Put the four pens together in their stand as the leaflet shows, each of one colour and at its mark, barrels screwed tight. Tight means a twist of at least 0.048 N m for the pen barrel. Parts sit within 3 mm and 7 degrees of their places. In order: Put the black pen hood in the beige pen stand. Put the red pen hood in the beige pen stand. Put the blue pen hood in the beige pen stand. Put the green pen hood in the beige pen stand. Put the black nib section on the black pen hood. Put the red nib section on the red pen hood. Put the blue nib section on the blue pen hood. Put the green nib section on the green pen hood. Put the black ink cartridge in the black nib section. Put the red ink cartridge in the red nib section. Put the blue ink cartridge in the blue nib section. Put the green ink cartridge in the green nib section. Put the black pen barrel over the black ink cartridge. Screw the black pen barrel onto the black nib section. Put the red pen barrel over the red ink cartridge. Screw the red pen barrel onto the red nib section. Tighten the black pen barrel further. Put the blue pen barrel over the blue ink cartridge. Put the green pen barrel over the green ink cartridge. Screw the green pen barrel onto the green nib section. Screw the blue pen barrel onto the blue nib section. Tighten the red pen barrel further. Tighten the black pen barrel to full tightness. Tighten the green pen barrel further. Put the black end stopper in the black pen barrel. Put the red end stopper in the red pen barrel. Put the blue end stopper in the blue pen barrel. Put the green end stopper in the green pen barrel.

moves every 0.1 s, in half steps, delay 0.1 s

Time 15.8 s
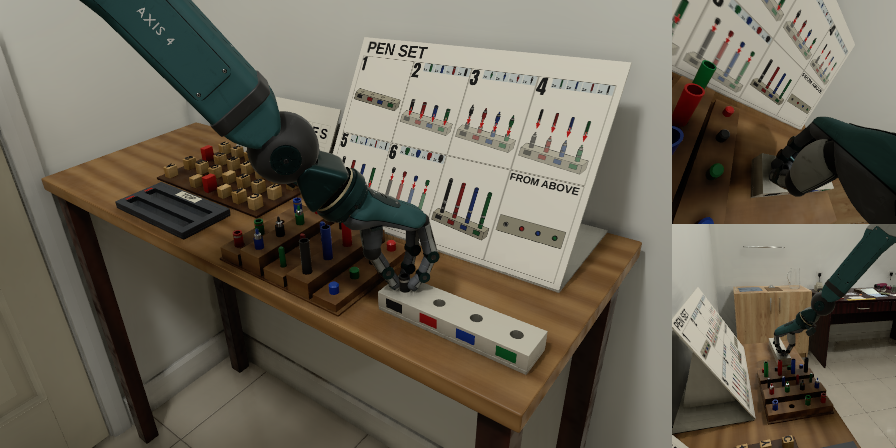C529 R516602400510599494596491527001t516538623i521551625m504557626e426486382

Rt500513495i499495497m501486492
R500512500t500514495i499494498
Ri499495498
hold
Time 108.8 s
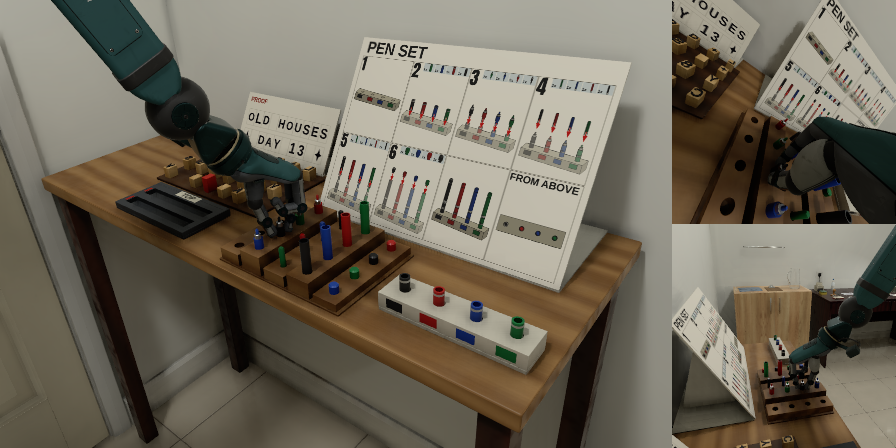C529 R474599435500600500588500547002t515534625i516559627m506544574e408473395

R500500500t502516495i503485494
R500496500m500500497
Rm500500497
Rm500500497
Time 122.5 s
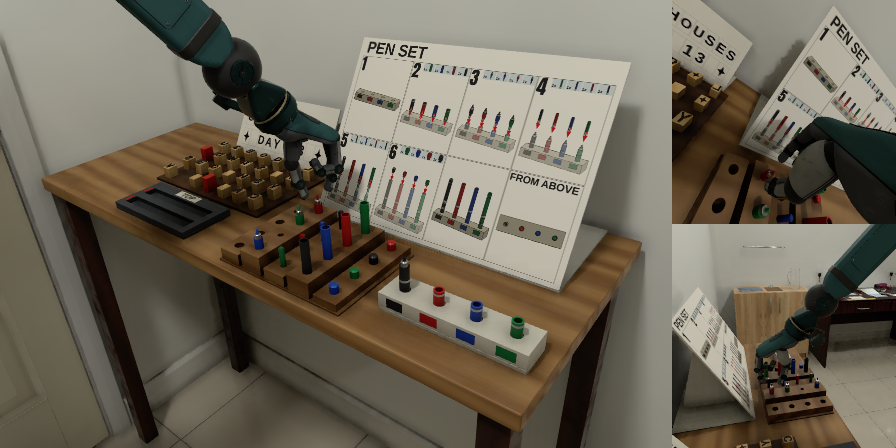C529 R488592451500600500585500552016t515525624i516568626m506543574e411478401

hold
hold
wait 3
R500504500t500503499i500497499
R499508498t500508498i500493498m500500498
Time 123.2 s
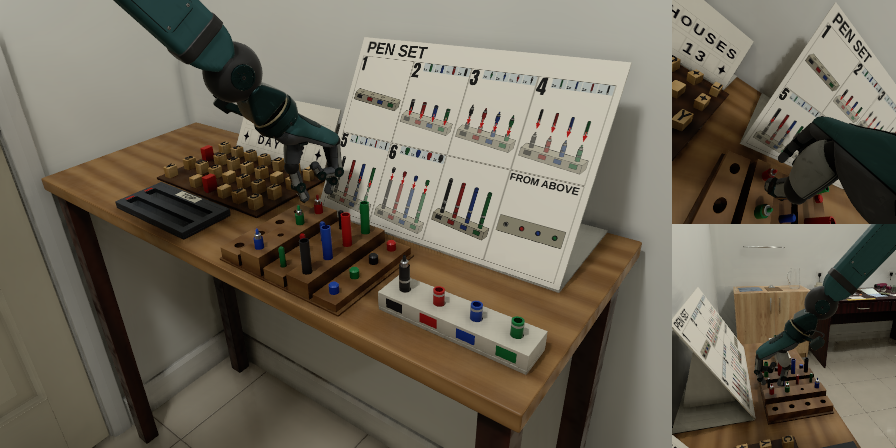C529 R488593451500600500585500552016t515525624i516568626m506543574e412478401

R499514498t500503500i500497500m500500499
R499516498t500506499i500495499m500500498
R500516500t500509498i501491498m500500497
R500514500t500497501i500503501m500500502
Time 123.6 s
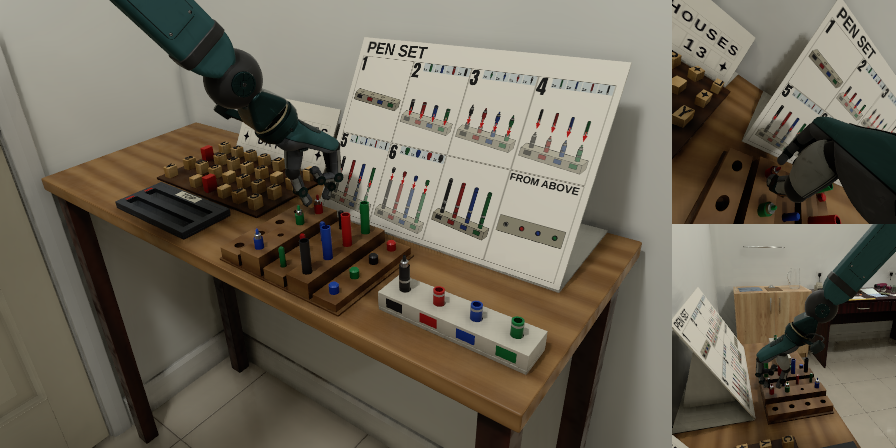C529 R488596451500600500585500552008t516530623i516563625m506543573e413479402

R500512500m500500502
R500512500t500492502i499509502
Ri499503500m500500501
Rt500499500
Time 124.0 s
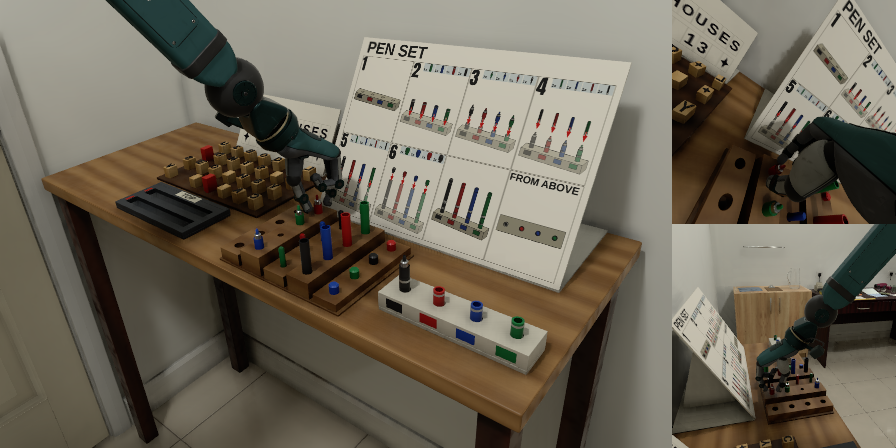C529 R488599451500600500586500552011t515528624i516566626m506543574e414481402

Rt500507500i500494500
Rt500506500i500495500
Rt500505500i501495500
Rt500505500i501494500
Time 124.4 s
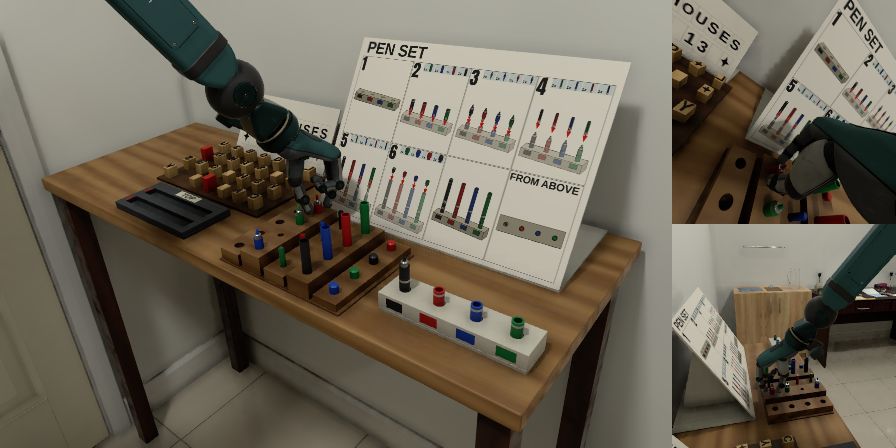C529 R488599451500600500585500552005t516532624i515562625m507543574e414481402

hold
Rt500502500
Rt500505498i500495498m500500499
Rt501510496i502490496m500500497
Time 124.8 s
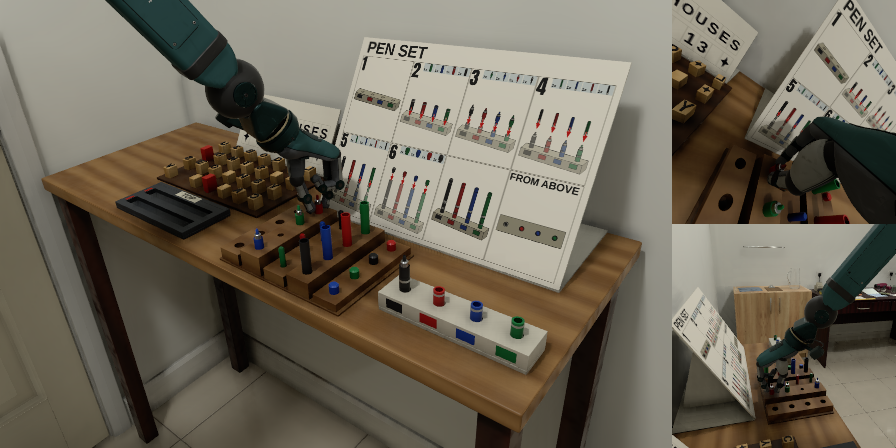C529 R488599451500600500586500552002t515534625i516559626m507543574e414481402

Rt501515494i502486494
Rt501514495i502487495m500500497
Ri502487495m500500497
Rm500500497
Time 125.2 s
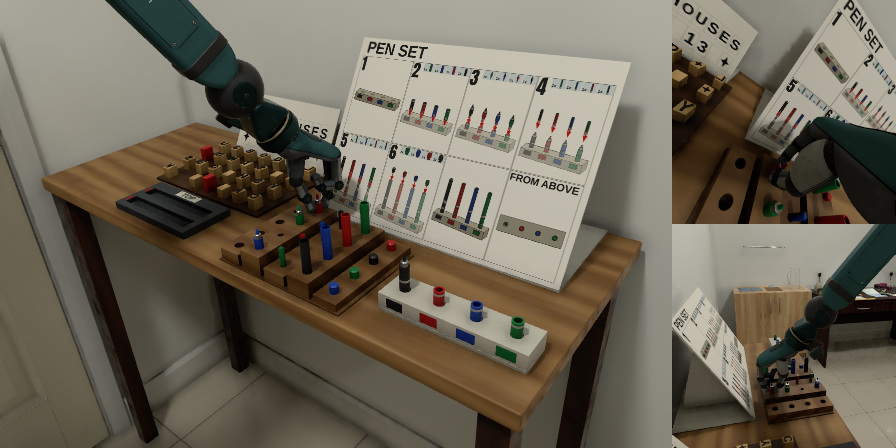C529 R488599451500600500585500552000t516536624i516558625m507543571e414481402

Rm500500497
hold
R500492500m500500497
R500484500
R500480500m500500497
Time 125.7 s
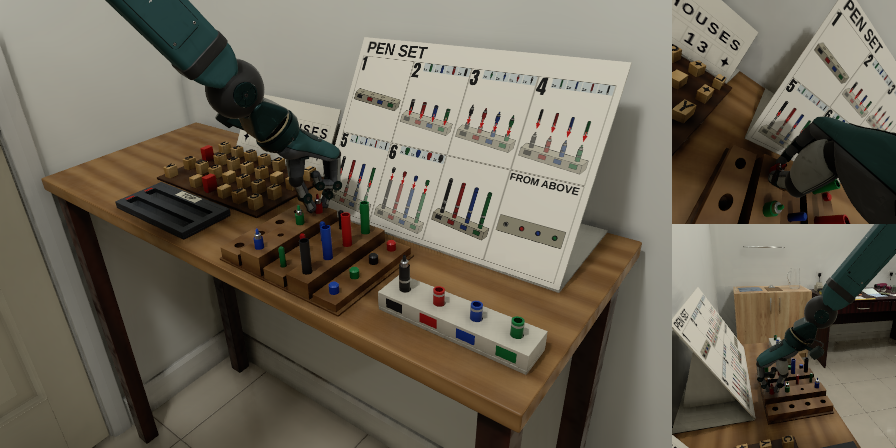C529 R488598451500600500586500552000t516535624i516558625m507544567e414481402

R500478500
R500474500m500501498
R500466500
R501458497
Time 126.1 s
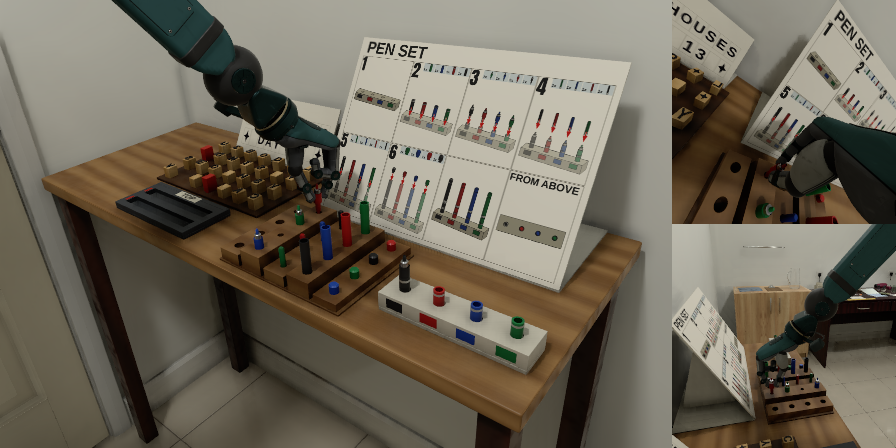C529 R488594451500600500586500552001t516535624i516558625m507544564e412478401

R505448496500502500500
R510438484500504500500
R520434468500508500500
R535448443500512500500
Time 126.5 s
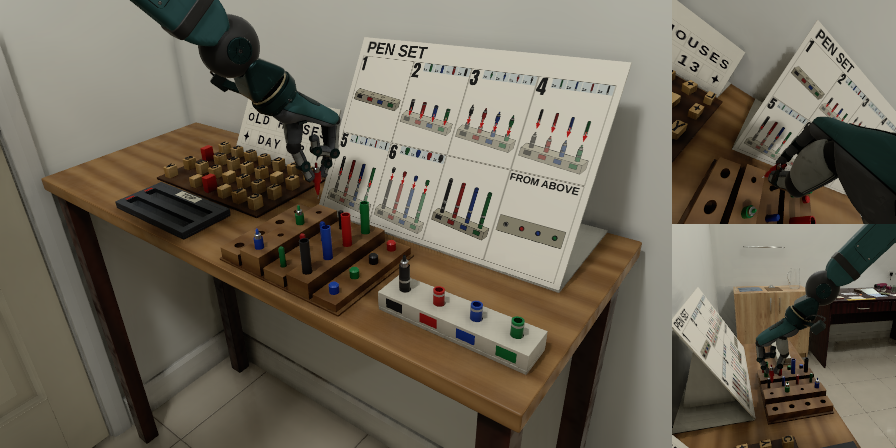C529 R489583450500600500586500551001t516535624i516558625m507545564e408474398

R547470424500516500500
R554488414500518500500
R556496410500520500500
R558500409500520500500
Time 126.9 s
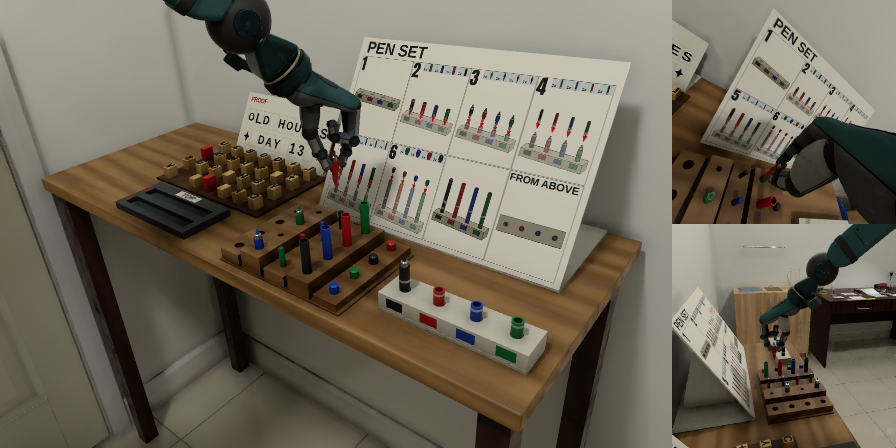C529 R499576434500600500592500540001t516535624i516558625m507545564e408472390

R562498408500520500500
R559498407500518500500
R557498408500518500500
R557498408500518500500
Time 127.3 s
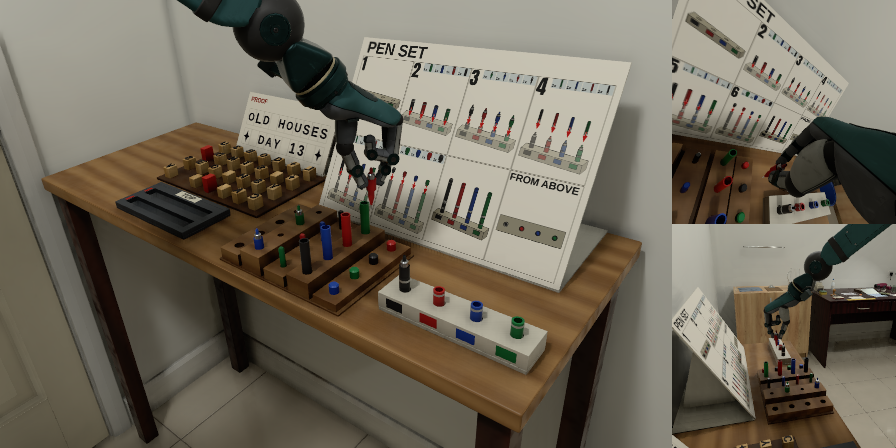C529 R511576416500600500596500526001t516535624i516558625m507545564e414474384

R556500408500518500500
R552506415499516498500
R546512424499512498500
R534526441499510498500
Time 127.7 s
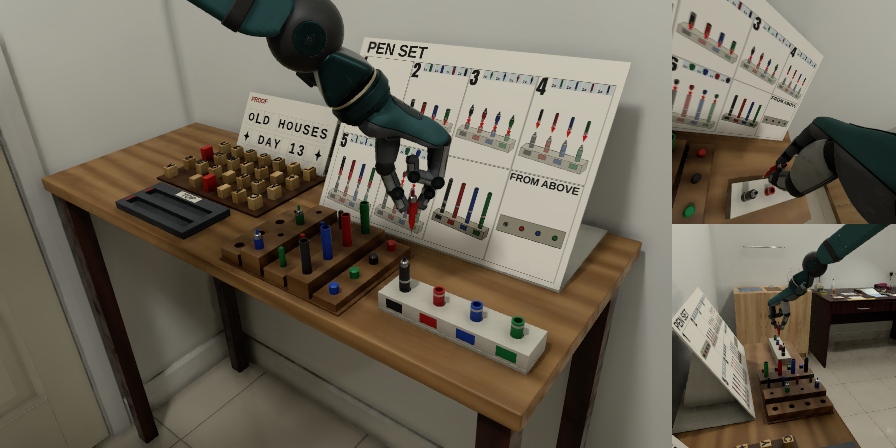C529 R521576401500600500599500515001t516535624i516558625m507545564e419477380

R523538460500506500500
R514540478500504500500
R505534488
R501524493
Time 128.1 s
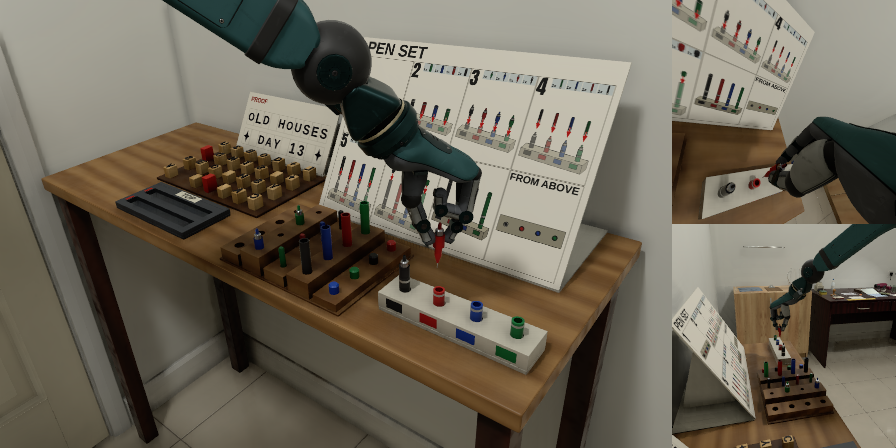C529 R526582392499600500599501510001t516535624i516558625m507545564e424483377

R498516496
R499512498
R499510498
R499506498
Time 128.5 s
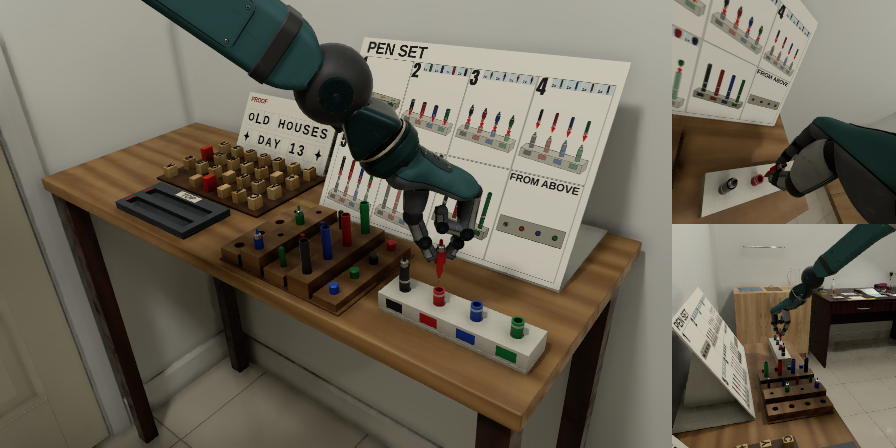C529 R526587391500600500600500510001t516535624i516558625m507545564e426484377

hold
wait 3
R500502500
R501504502
R498508501
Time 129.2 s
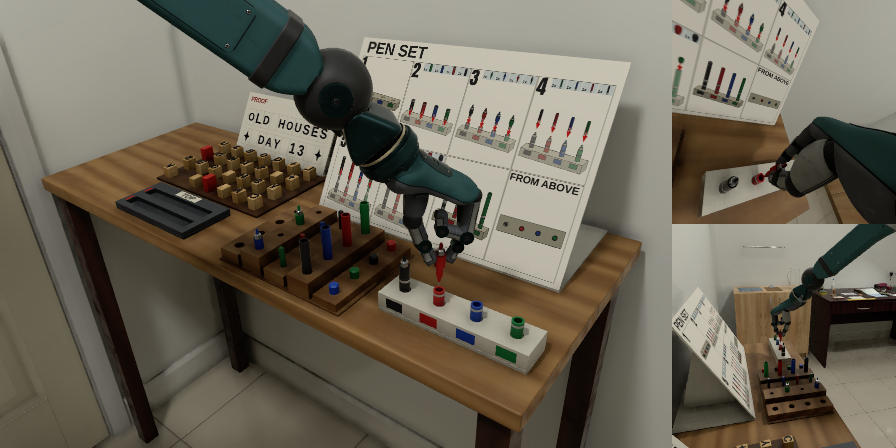C529 R526587391500600500600500510001t516535624i516558625m507545564e426485377

R498510501
R500510500
R502512499
R500512500
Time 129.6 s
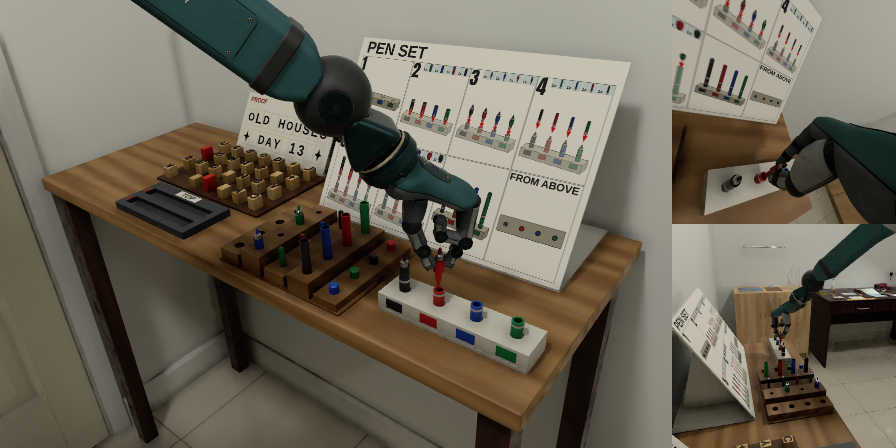C529 R526589391500600500600500510001t516535624i516558625m507545564e427485377

R500512500
R500512500
R500512500
R500512500
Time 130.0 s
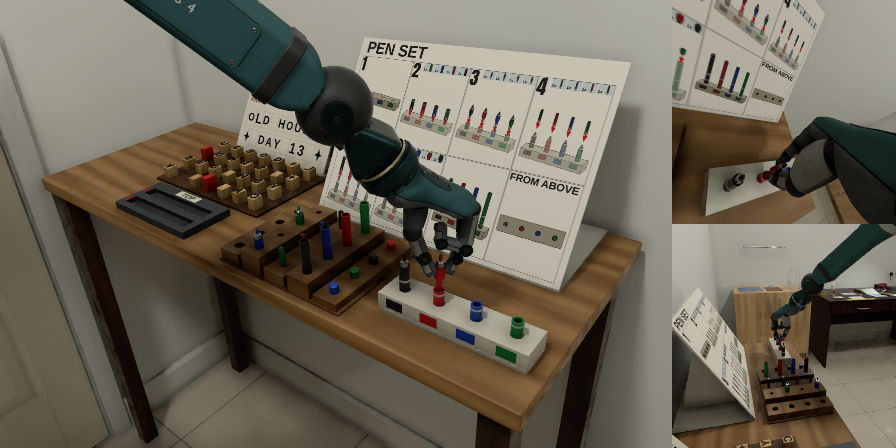C529 R526592391500600500600500510001t516535624i516558625m507545564e428487377

R498512501
R498512501
R500512500
R500510500
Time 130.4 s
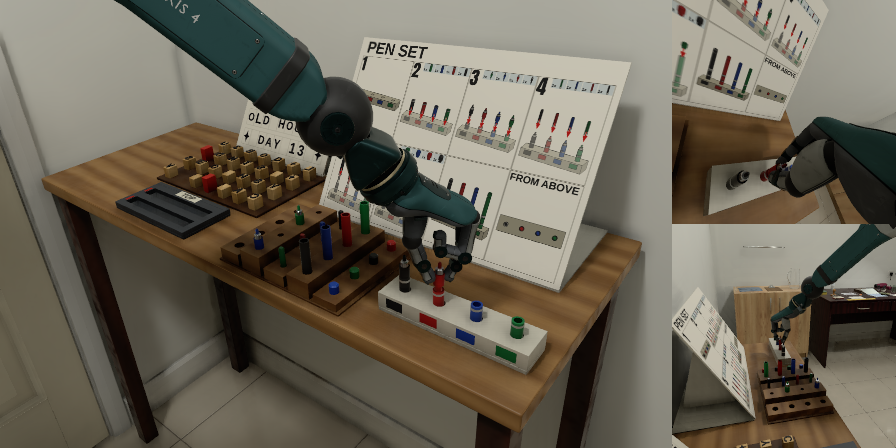C529 R526595391500600500600500510001t516535624i516558625m507545564e429488378

R499508498
R499506498
R500506500
R501508502
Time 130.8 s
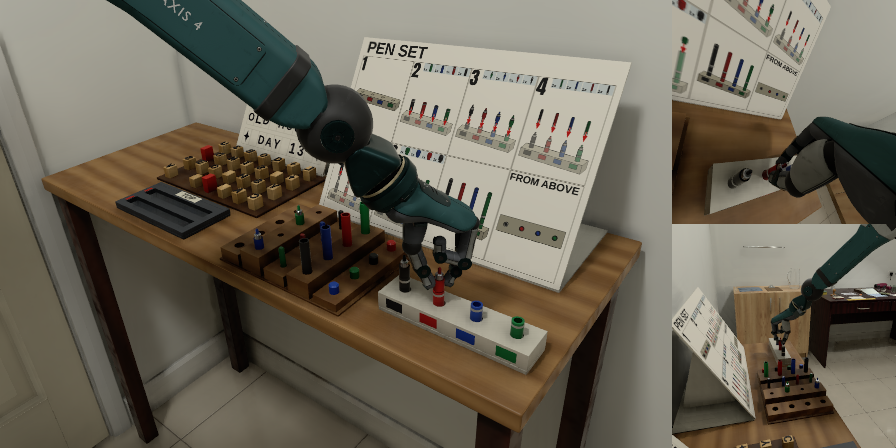C529 R526596391500600500600500510001t516535624i516558625m507545564e429489378

R500510500
R500510500
R500500500
hold
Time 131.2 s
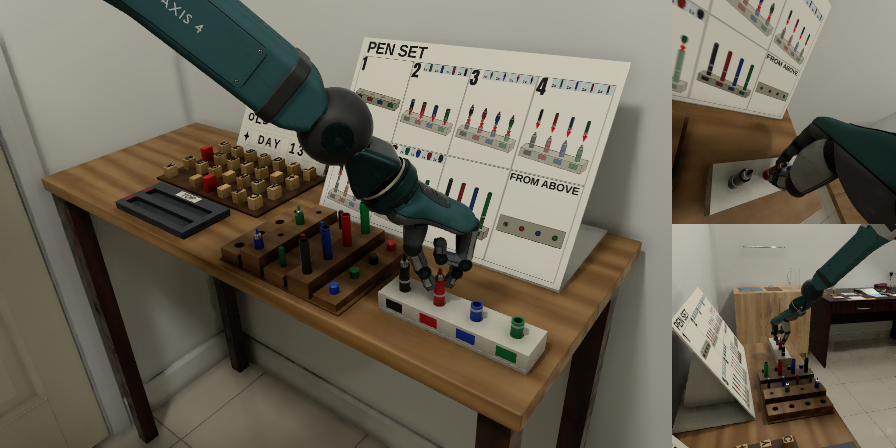C529 R526596391500600500600500510001t515536624i516558625m507545564e430489378

hold
hold
hold
hold
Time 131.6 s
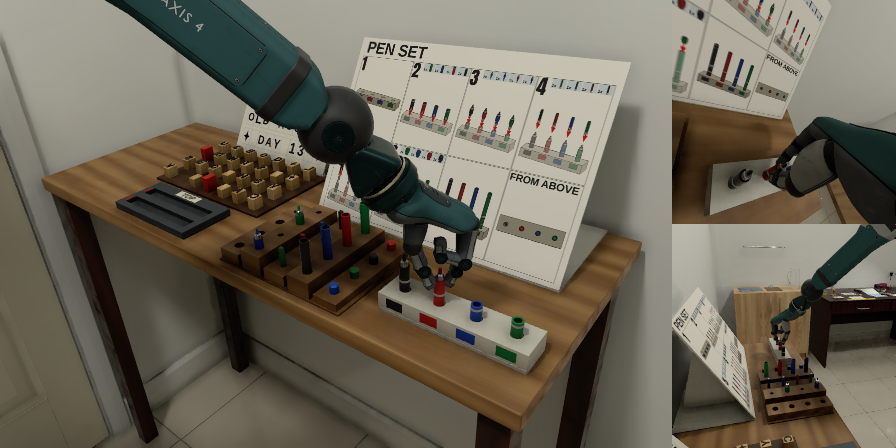C529 R526596391500600500600500510001t515536624i516558625m507545564e429489378

hold
R498500501t501510497i502490497m500500499
Rt500503499i500497499
Rt500499500i500501500m500500501
Rt500497500i499503500m500500501
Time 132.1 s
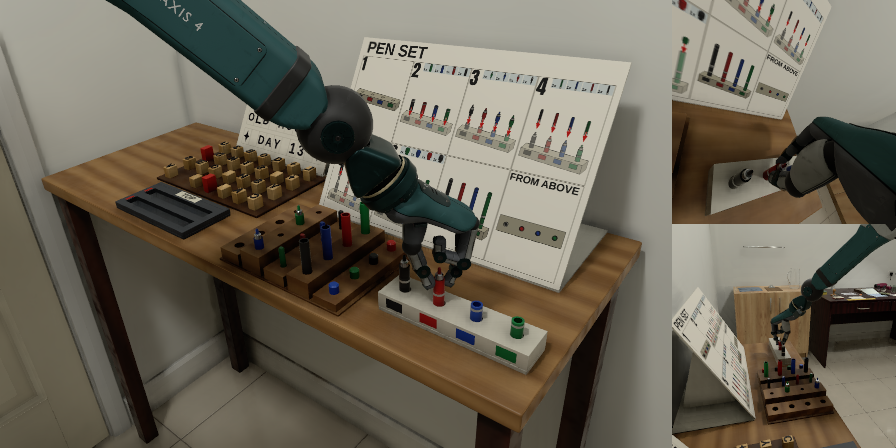C529 R526596391500600500600500510003t515534624i516559625m507545563e429489378

Rt500495500i500505500
Rt500492500i499507500m500500503
Rt500494500m500499507
Ri500503500m499500505
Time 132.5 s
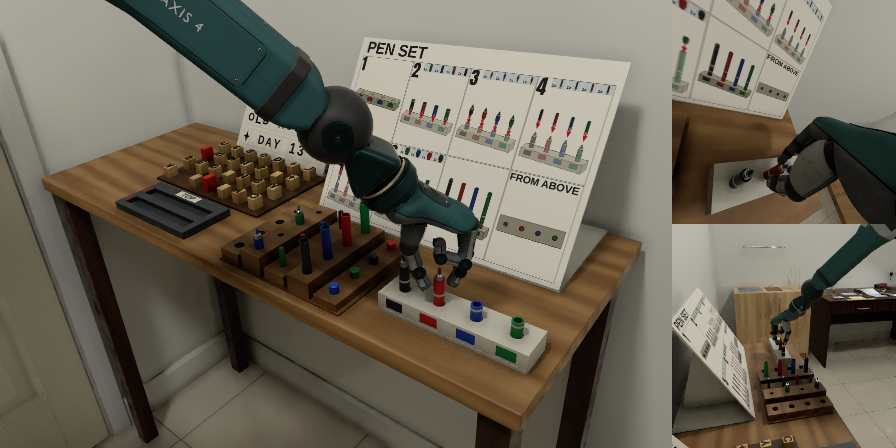C529 R526596391500600500600500510012t515528624i515565625m507545566e429489378

Rm499501504
Rm500500502
Rm500500502
Rm500500502
Rm500500502
hold
Rm500500502
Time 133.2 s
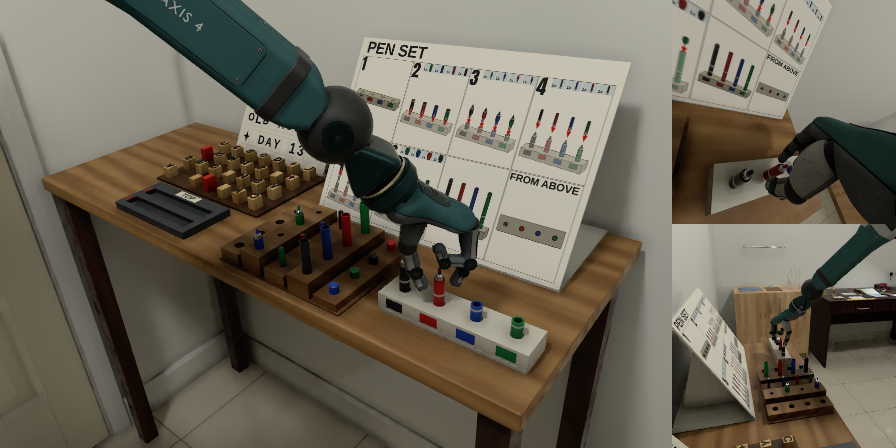C529 R526596391500600500600500510014t515526624i515567625m506544573e429489378

R500498500t500499500i500501500
R500492500m500499501
R500486500
R499482498
R501478497
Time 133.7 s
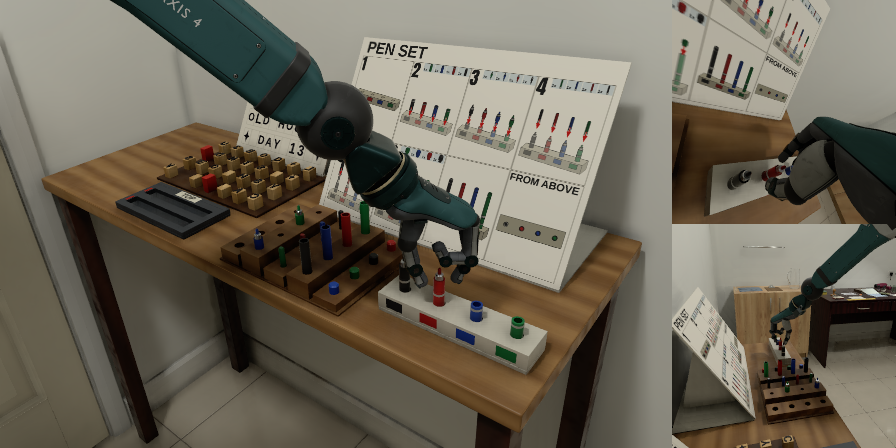C529 R526595391500600500600500510015t515526624i516568625m506543574e429488378

R502472499
R498464501
R485460510500498500500
R469460518500496500500
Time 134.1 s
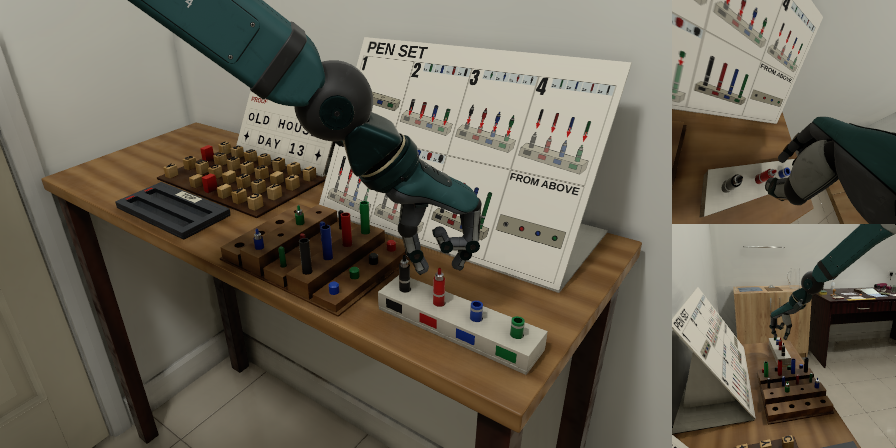C529 R526588391500600500600500510015t515526624i516568625m506543574e425484377

R450472529500494500500
R432486540500490500500
R420498550500488500500
R413500554500488500500
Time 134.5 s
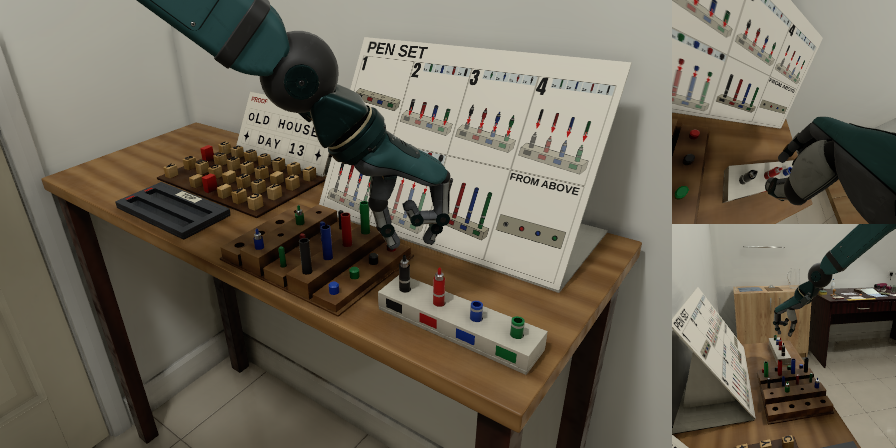C529 R514583398501600500599499515015t515526624i516568625m506543574e416475380

R410500557501486502500
R411500559501486502500
R411500559501484502500
R410500557501484502500
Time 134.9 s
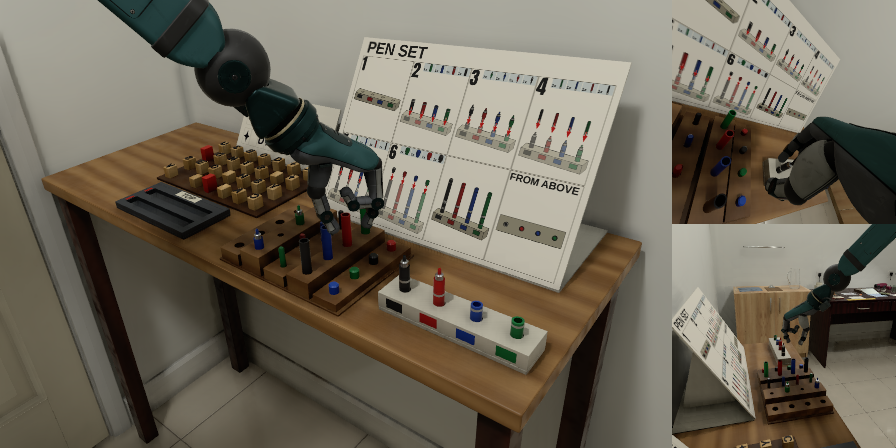C529 R498583407501600500597499524015t515526624i516568625m506543574e409470382

R409502555501484502500
R411502555501482502500
R419504553501482502500
R428506548501484502500
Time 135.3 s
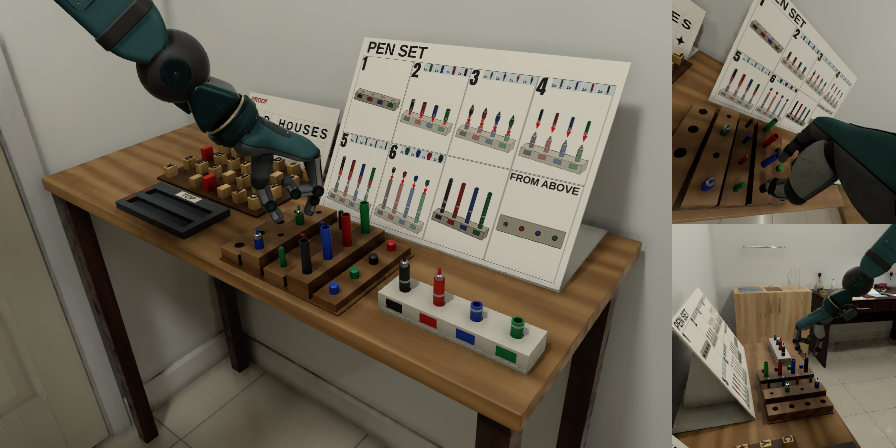C529 R480584418501600500594499535015t515526624i516568625m506543574e399465384

R447518537501488502500
R462532527501492502500
R479538517
R489534510500498500500
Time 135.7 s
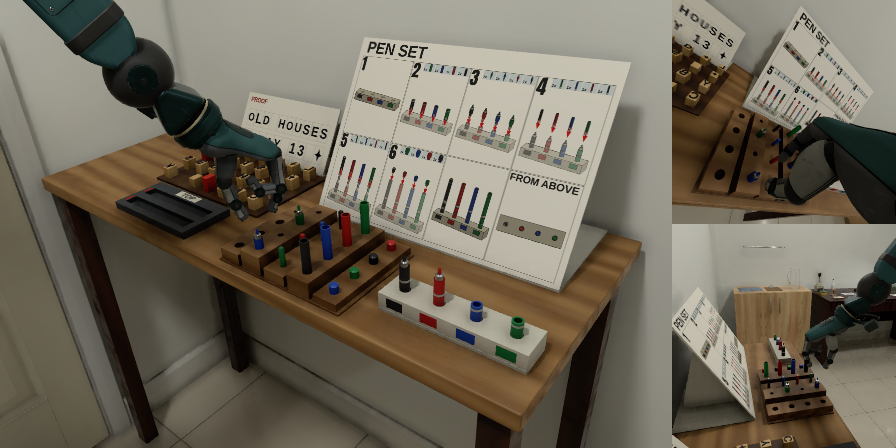C529 R467588425500600500590500543015t515526624i516568625m506543574e397465388

R495524504
R499516503
R501512502500500500500
R499508503
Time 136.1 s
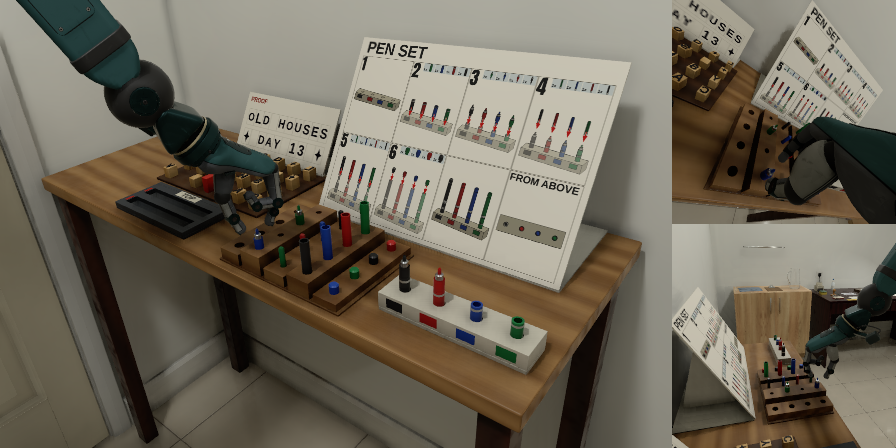C529 R467593426500600500590500544015t515526624i516568625m506543574e400466389

R498504501
R500502500
hold
hold
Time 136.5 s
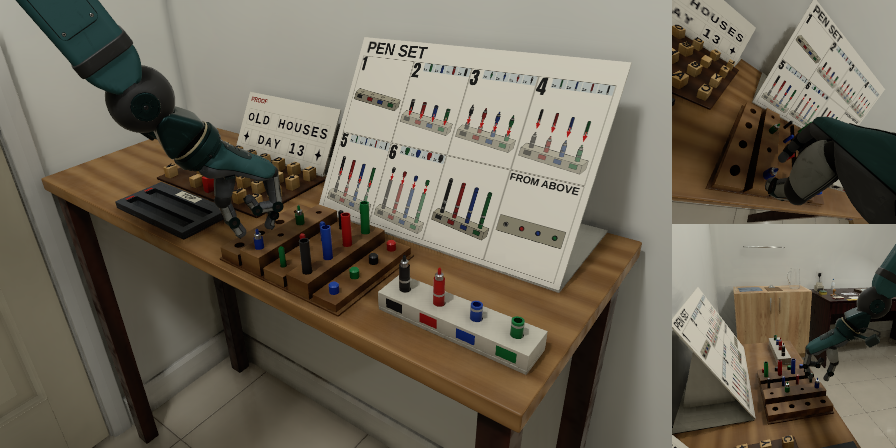C529 R467594426500600500590500544015t515526624i516568625m506543574e400467390

hold
R500504500t500501500i500498500
R500508500t501506499i501494499m500500498
R500512500t500502500i500498500m500501500
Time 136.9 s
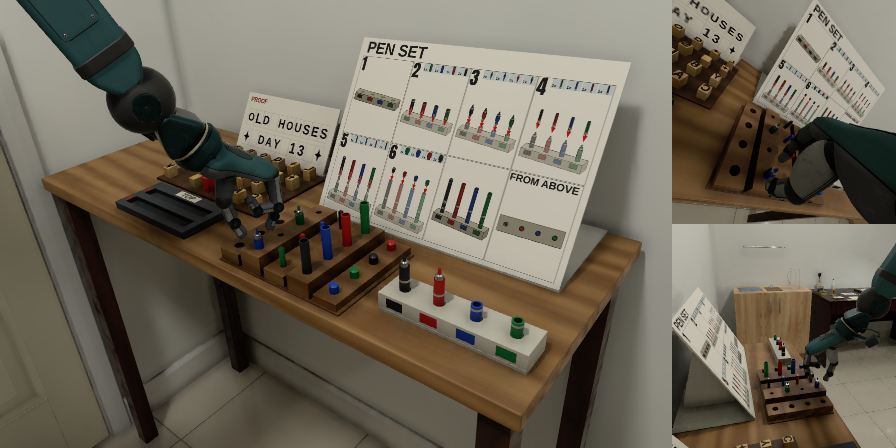C529 R467594426500600500590500544014t515526624i516567625m506543574e400467390

R500512500t500506499i500494499m500500499
R502514499t500500501i500499500m500500501
R502514499t500498501i499502501
R502512499i499504501
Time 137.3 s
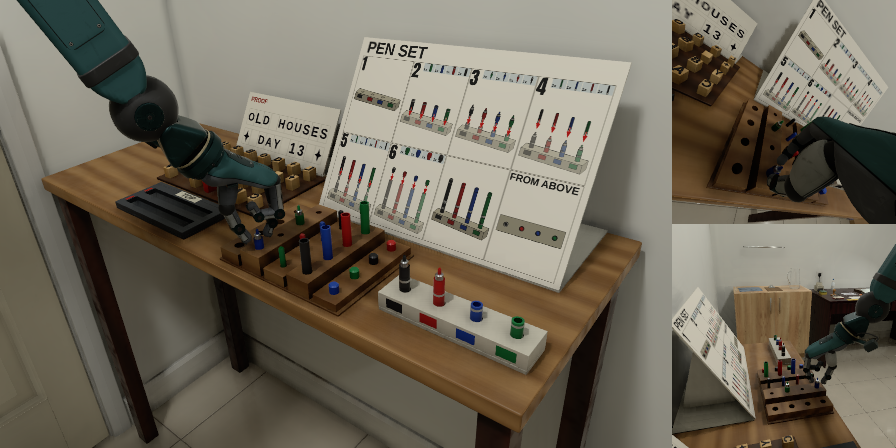C529 R467597426500600500590500544008t515530624i516563625m507543574e402468391

R500510500
hold
R500502500
hold
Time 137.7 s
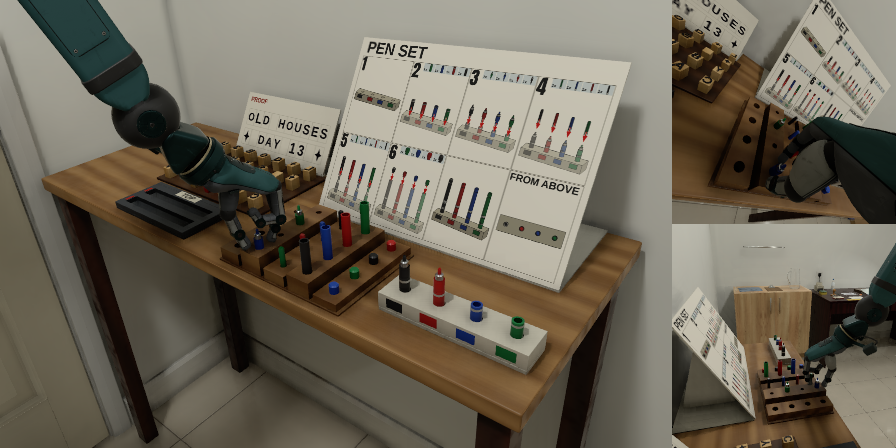C529 R467599426500600500590500544012t515528624i515566626m507543574e404469391

Rt500506500i500494500
hold
Rt500506500i501493500
Rt500505500i501493500
Rt500505500i501494500
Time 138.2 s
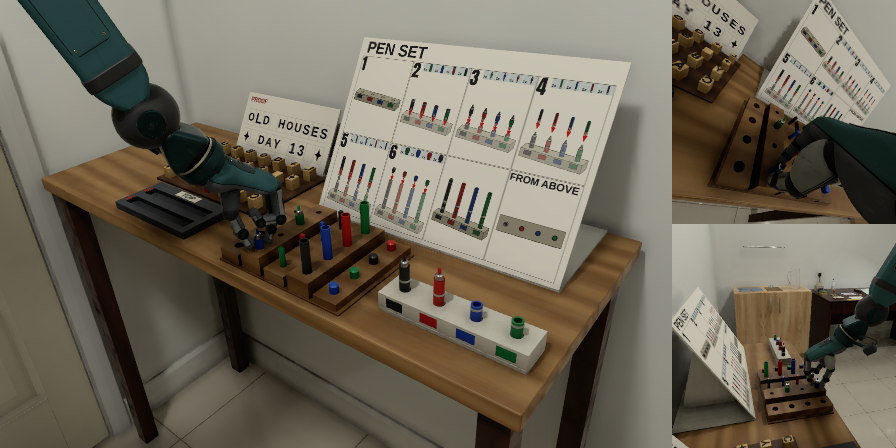C529 R467599426500600500590500544003t515533625i516559626m507543574e404469391

Rt500503499i501495498
Rt501509497i502491496m500500497
Rt501514495i502486494
Rt501515495m500500497
